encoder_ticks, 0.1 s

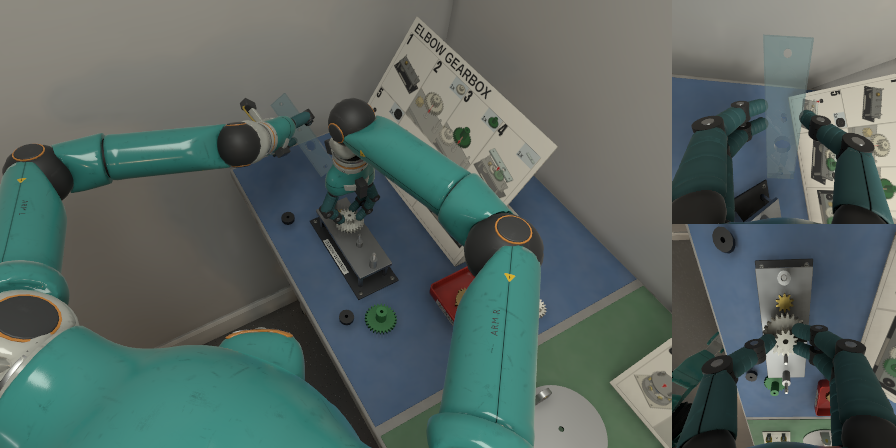R joints 97 22 -72 67 -95 88 -76, 524 42 105, 1 2 -100, 78 -63 0, 18, tips 0 -18 145, 12 17 146, -12 17 146. L joints 72 59 -62 102 -152 58 33, 662 205 141, 82 -5 -58, 42 -63 65, 34, tips 0 26 145, 12 -25 146, -12 -25 146. Torso joints 464. Base. Camera -32 -160 895, 54 22 -81, 37 -93 -1
3155,2294,1231,2808,969,3050,1179,18,0,-18,145,12,17,146,-12,17,146,2865,2724,1338,3206,315,2709,2425,34,0,26,145,12,-25,146,-12,-25,146,464,0,0,2048

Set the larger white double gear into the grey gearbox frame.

3155,2293,1231,2807,969,3049,1179,2,0,-8,141,12,9,143,-12,9,143,2865,2724,1338,3206,315,2709,2425,19,0,5,139,12,-9,141,-12,-8,140,464,0,0,2048
